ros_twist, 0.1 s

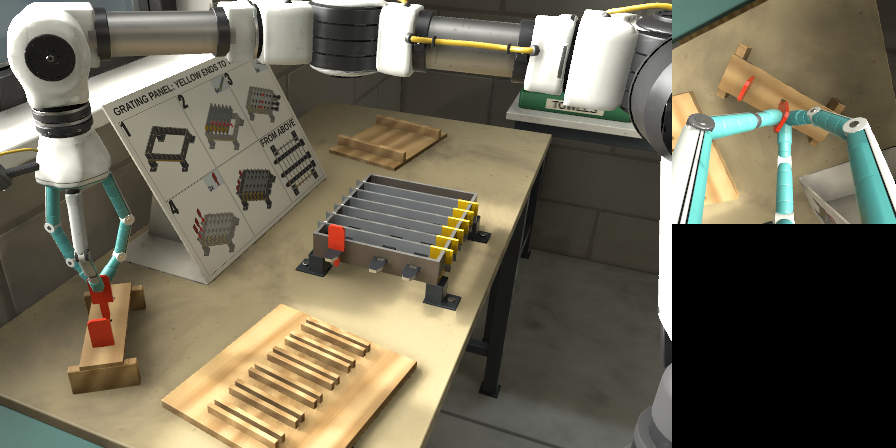R 726 -84 105, 0 0 -100, 31 -95 0, 0, tips 0 -8 199, 4 3 199, -4 3 199. Base. Camera 359 556 569, 9 -87 -49, -99 -10 0

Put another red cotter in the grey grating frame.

twist: {linear: {x: -0.010, y: 0.008, z: 0.051}, angular: {x: 0.00, y: 0.00, z: 0.00}}
gripper: {position: 0.023}
thumb: {thumb_x: 0.000, thumb_y: 0.000, thumb_z: 0.000}
index: {index_x: 0.000, index_y: 0.000, index_z: 0.000}
middle: {middle_x: 0.000, middle_y: 0.000, middle_z: 0.000}
cmd_vel: {linear: {x: 0.000, y: 0.000}, angular: {z: 0.00}}
